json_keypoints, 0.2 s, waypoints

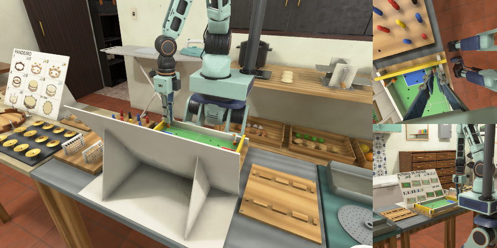R 314 -100 892, 0 0 -100, -100 1 0, 10. Base. Camera 960 274 1296, -79 -36 -50, -42 91 1
{"arm": {"points": [314.2, -100.6, 1012.1, 329.2, -100.2, 892.1, 299.2, -99.9, 892.1]}, "base": [0.0, 0.0, 0.000]}

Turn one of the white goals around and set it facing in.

{"arm": {"points": [314.3, -101.2, 1014.6, 333.5, -100.8, 894.6, 294.9, -100.4, 894.6]}, "base": [-0.1, 0.2, 0.000]}
